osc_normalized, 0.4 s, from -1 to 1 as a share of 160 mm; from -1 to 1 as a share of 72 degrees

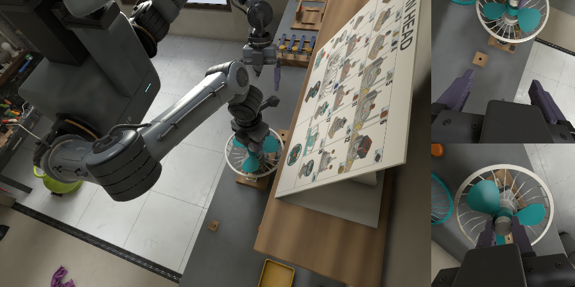R 447 2 172, -1 0 -100, -94 33 1, 29. L 414 191 214, 9 -49 -87, -98 -18 0, 94. Base. Camera 631 -364 907, -34 40 -85, 91 36 -20

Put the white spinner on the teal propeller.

[-0.001, 0.000, -0.002, 0.000, -0.001, -0.693, 0.99, 0.000, 0.000, 0.000, 0.000, 0.000, 0.000, -1.00, 0.000, 0.000, 0.000]
